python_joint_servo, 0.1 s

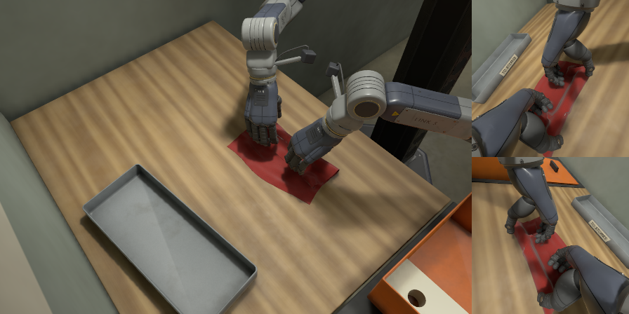R joints 17 49 -51 78 48 -87 2, 515 -37 860, -31 -3 -95, 74 62 -26, 56, tips 15 11 124, 21 82 125, 4 83 125, -12 82 121, -28 85 109. L joints 34 58 -74 88 56 -79 23, 501 77 860, -31 -3 -95, -86 44 26, 55, tips 15 -12 125, 21 -82 126, 4 -82 125, -13 -82 121, -28 -85 109. Torso joints 555. Base. Camera 927 405 1574, -32 -49 -81, -80 60 -5
right.servo_j([0.296, 0.861, -0.886, 1.361, 0.836, -1.527, 0.043])
right.gripper.move(0.056)
right.move_thumb(0.015, 0.011, 0.124)
right.move_index(0.021, 0.082, 0.125)
right.move_middle(0.004, 0.083, 0.125)
right.move_ring(-0.012, 0.082, 0.121)
right.move_little(-0.028, 0.085, 0.109)
left.servo_j([0.589, 1.005, -1.283, 1.533, 0.986, -1.381, 0.397])
left.gripper.move(0.055)
left.move_thumb(0.015, -0.012, 0.125)
left.move_index(0.021, -0.082, 0.126)
left.move_middle(0.004, -0.082, 0.125)
left.move_ring(-0.013, -0.082, 0.121)
left.move_little(-0.028, -0.085, 0.109)
torso.move(0.555)
base.move(0.000, 0.000, 0.000)

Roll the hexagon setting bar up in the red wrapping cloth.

right.servo_j([0.299, 0.837, -0.895, 1.350, 0.821, -1.499, 0.029])
right.gripper.move(0.057)
right.move_little(-0.027, 0.085, 0.110)
left.servo_j([0.595, 0.979, -1.299, 1.521, 0.963, -1.355, 0.387])
left.gripper.move(0.056)
